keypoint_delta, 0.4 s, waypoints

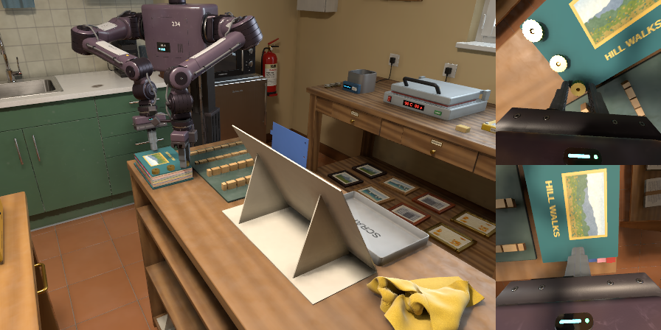R -350 534 1272, 8 98 -15, -86 -1 -51, 0. L -214 535 1143, 0 100 0, 15 0 99, 33. Base. Camera 603, 0 43 90, 100 0 0

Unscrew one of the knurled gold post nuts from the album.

R500500500504500504496500500 L499499500538501471460500527 B500500500
